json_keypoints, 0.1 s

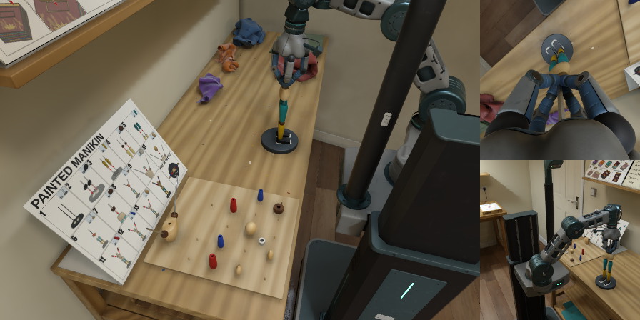R 247 417 259, -2 5 -100, -20 98 5, 0, tips 0 -11 156, 9 0 157, 0 8 158, -10 0 157. Base. Camera -670 307 758, 70 20 -68, 28 -96 0
{"arm": {"points": [249.0, 410.7, 378.7, 249.1, 407.2, 258.3, 245.2, 426.8, 259.4], "thumb": [0.0, -10.8, 156.3], "index": [8.8, 0.0, 157.4], "middle": [0.0, 8.2, 157.7], "ring": [-9.9, 0.0, 157.0]}, "base": [0.0, 0.0, 0.000]}

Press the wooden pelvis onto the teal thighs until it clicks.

{"arm": {"points": [248.6, 410.4, 373.9, 248.7, 407.0, 253.5, 244.8, 426.6, 254.7], "thumb": [0.0, -0.6, 151.0], "index": [-13.2, 3.0, 143.4], "middle": [0.0, -16.8, 140.7], "ring": [13.1, 3.0, 142.0]}, "base": [0.0, 0.1, 0.000]}
